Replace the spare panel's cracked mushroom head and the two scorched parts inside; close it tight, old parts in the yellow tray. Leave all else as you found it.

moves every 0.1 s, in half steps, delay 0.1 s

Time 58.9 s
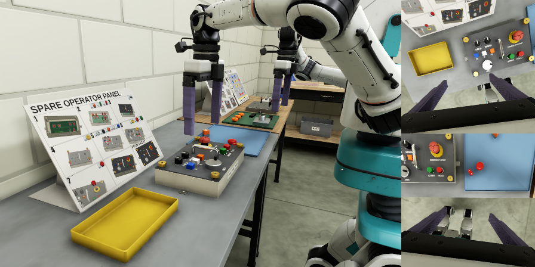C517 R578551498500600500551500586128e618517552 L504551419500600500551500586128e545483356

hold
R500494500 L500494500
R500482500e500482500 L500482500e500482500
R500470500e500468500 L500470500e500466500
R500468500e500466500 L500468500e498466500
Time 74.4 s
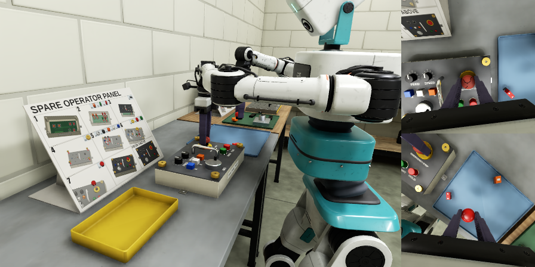C517 R547571540500600500486500599038e607519582 L507585488500600500522500598038e518522414

L502502498500390500500
L500502498500390500500
L500502498500390500500e500504500
L500502498500390500500
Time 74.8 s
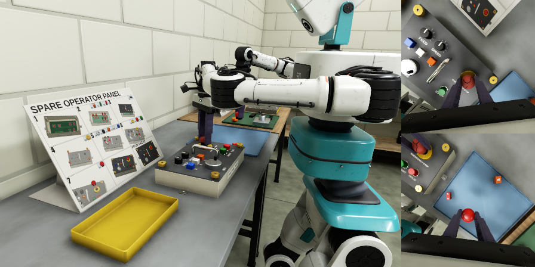C517 R547571539500600500486500599038e607519582 L507585488500600500443500582038e519524414

L500502498500392500500
L500502498500398500516e500504500
L500502500500436500500
hold
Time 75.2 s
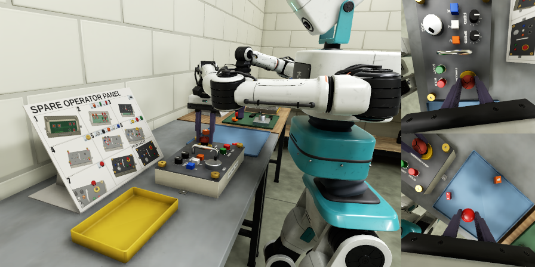C517 R547571539500600500486500599038e607518582 L508585488500600500402500520038e519525414

hold
L500502500500508500500
L500500500500546500500
L500498500500588500500
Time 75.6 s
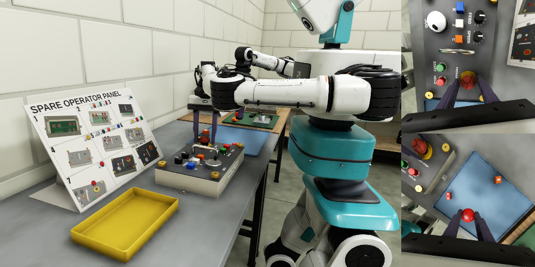C517 R547571539500600500486500599038e607518582 L507585488500600500403500523054e519525414

L500498500500608500500
L500500500500612500500e498490498
L500500500500610500500
L500498500500610500500
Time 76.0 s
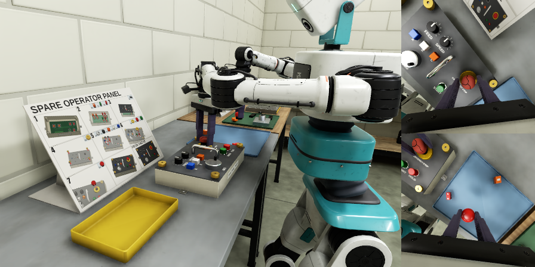C517 R547571539500600500486500599038e607519582 L507585487500600500449500586054e519524414

L502498500500612500500
L500502500500612500500e500496502
L500502500500610500500
L500500500500610500500
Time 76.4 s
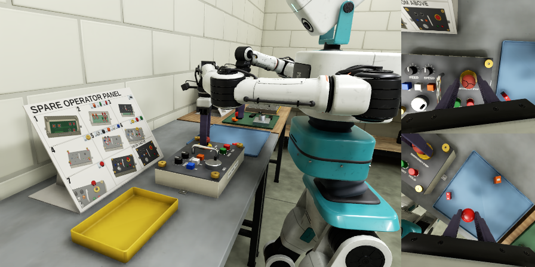C517 R547570539500600500486500599038e607519582 L507585487500600500530500595054e518524413

L500500500500610500500
L500500500500610500500e498490502
Re500506500 L500500500498610500500
L498498500498610500500
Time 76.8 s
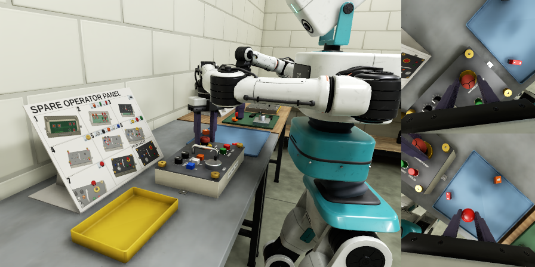C517 R547571539500600500486500599038e607519582 L508585487500600500591500542054e518523413

L500498502500612500500
L502502500500604500460
L500500500500564500460
L500500500500522500460
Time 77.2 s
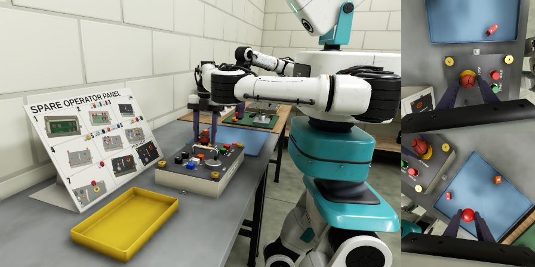C517 R547571539500600500486500599038e607519582 L508585488500600500594500467054e518522414

L500500500500502500460
L500500500500492500490
L500500500500452500490
L500500500500410500490
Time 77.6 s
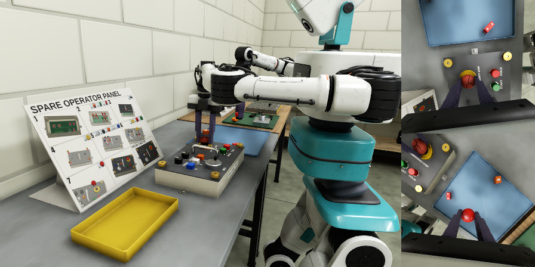C517 R547571539500600500486500599038e607519582 L507585488500600500595500470038e518522414

L500500500500392500500e500502498
L500500500500390500500
L500500500500390502500
L498500500500390500500e498500498
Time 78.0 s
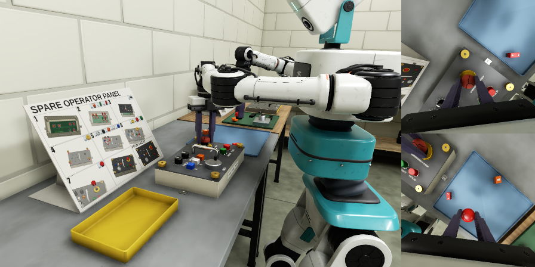C517 R547571539500600500486500599038e607518582 L508585488500600500588500547038e518523414

Re500506500 L498500500500388500500
L498500500500388502500
L498500498500390502500
L498500498500390500500
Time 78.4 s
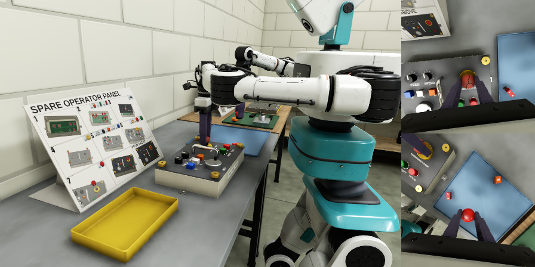C517 R547571539500600500487500599038e607519582 L508585488500600500524500597038e518522413

L498502498500388500500
L498502498498388500500
L498502498498390500500
L498502496500390500500e498500496
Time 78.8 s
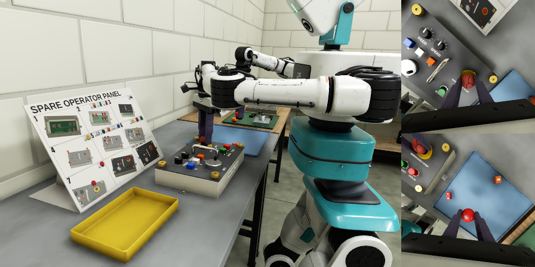C517 R547571539500600500486500599038e607519582 L508585488500600500444500583038e519524414

L498502496500388500500
L498502496498396500516
L498502496498436500500
L500502496500478500500
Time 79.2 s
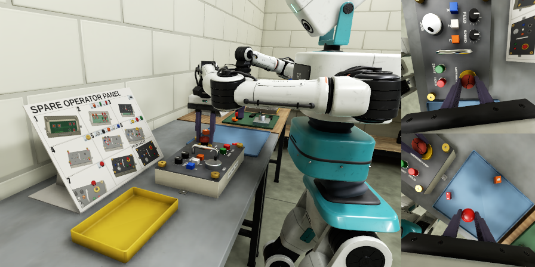C517 R547571539500600500486500599038e607519582 L508585488500600500402500521038e519525414

hold
L500500500
hold
hold
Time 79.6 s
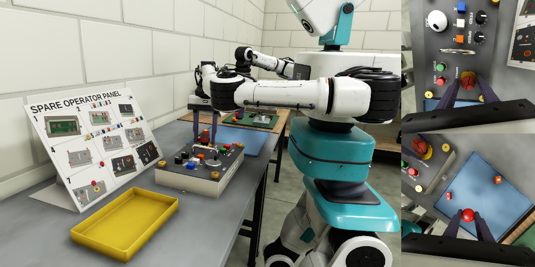C517 R547571539500600500486500599038e607519581 L507585487500600500401500517054e518526413

hold
hold
L500500500500546500500
L500500500500592500500
L500500500500610500500e500492502
